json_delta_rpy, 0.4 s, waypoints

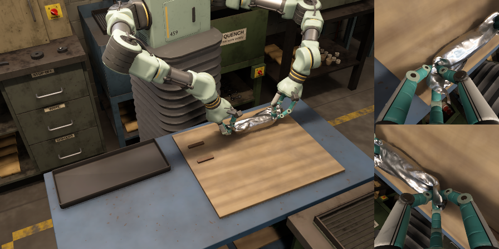R 473 -52 46, 8 42 -90, -17 -89 -43, 1, tips 0 -9 144, 7 4 143, -7 3 143. L 511 144 45, -8 -42 -91, -17 -89 42, 0, tips 0 7 148, 7 -5 148, -7 -5 149. Camera 1253 -711 921, -65 40 -64, 55 83 -4

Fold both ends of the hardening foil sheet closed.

{"right": {"position": {"x": 1.1, "y": 4.0, "z": 3.3}, "rotation": {"roll": -11.0, "pitch": 2.3, "yaw": -0.3}, "grip": 0.12, "thumb": {"thumb_x": 0.0, "thumb_y": 20.2, "thumb_z": -13.3}, "index": {"index_x": -24.6, "index_y": -13.4, "index_z": -19.7}, "middle": {"middle_x": 24.7, "middle_y": -13.4, "middle_z": -19.7}}, "left": {"position": {"x": -1.2, "y": -5.7, "z": 3.8}, "rotation": {"roll": 11.1, "pitch": -1.9, "yaw": -0.3}, "grip": 0.29, "thumb": {"thumb_x": 0.0, "thumb_y": -30.1, "thumb_z": -20.8}, "index": {"index_x": -33.6, "index_y": 20.3, "index_z": -31.6}, "middle": {"middle_x": 34.5, "middle_y": 21.3, "middle_z": -32.7}}}
